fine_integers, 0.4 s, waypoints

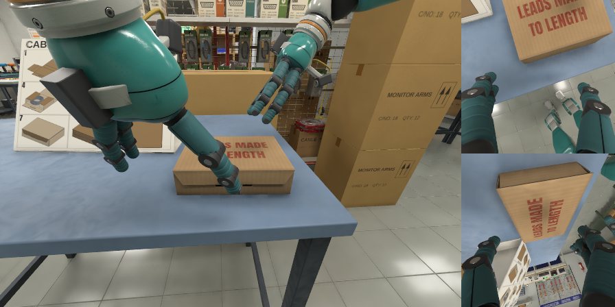R 491 -236 983, 8 59 -80, -89 40 20, 125, tips 0 -72 146, 12 71 146, -12 70 146. L 385 -53 955, 33 -23 -92, -68 -73 -6, 126, tips 0 75 146, 12 -74 147, -12 -74 147. Base. Head -25 27. Camera 191 -39 1068, 81 -38 -46, -42 -91 0
49131,-23647,98337,-13706,22784,6769,12515,0,-7184,14569,1152,7068,14637,-1152,7014,14621,38465,-5333,95488,27740,-11199,6033,12610,0,7472,14564,1151,-7430,14667,-1152,-7402,14683,0,0,0,-4352,4727

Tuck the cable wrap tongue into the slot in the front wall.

48426,-25709,101729,-13730,22790,6791,12468,0,-7185,14572,1151,7085,14698,-1152,7020,14615,37690,-2994,100178,27521,-11348,6285,12610,0,7470,14568,1152,-7424,14672,-1151,-7469,14708,10,-5,0,-4358,4725
